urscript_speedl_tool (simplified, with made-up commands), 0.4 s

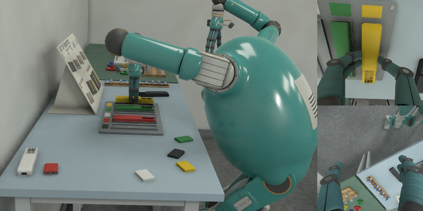R 284 307 1999, 0 100 0, -42 0 -91, 126, tips 0 -75 146, 12 74 147, -12 74 147. L -78 489 1721, 0 100 0, -6 0 100, 33, tips 0 25 145, 12 -25 146, -12 -25 146. Base. Camera 537, 2 29 96, 100 -6 0

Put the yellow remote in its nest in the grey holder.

right: speedl(in_tool([0.000, 0.000, 0.000, 0.00, 0.00, 0.00]), a=5)
right: rq_move(0)
right: set_thumb([0.000, 0.000, 0.000])
right: set_index([0.000, 0.000, 0.000])
right: set_middle([0.000, 0.000, 0.000])
left: speedl(in_tool([-0.002, -0.004, 0.033, 0.02, -0.01, 0.00]), a=5)
left: rq_move(219)
left: set_thumb([0.000, 0.000, 0.000])
left: set_index([0.000, 0.000, 0.000])
left: set_middle([0.000, 0.000, 0.000])
set_base([0.000, 0.000, 0.000])
